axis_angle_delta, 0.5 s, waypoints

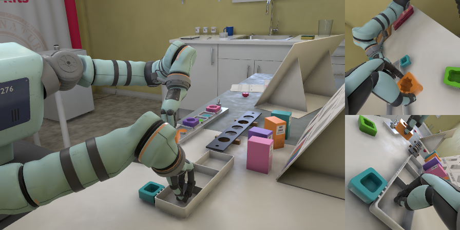R 597 114 14, 0 1 -100, 6 100 1, 0, tips 11 41 102, 18 37 104, 4 40 104. L 494 241 93, 0 0 -100, -33 95 0, 24, tips 12 -14 104, 12 -65 105, 5 -38 52. Base. Camera 873 -328 384, -51 79 -33, 85 53 -5

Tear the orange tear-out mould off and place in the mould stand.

right position: 0.1 -0.1 -0.6; rotation: -0.93 0.37 -0.04 0.4; gripper: 0.0; thumb: 0.5 2.1 -1.2; index: -0.2 -1.4 -0.8; middle: 0.1 -0.7 -0.4
left position: -3.3 8.4 0.2; rotation: -0.01 0.01 1.00 34.7; gripper: 1.0; thumb: 0.1 -2.2 -0.6; index: 0.3 2.3 -0.6; middle: 0.0 0.0 0.0
base: 0.0 0.0 0.0
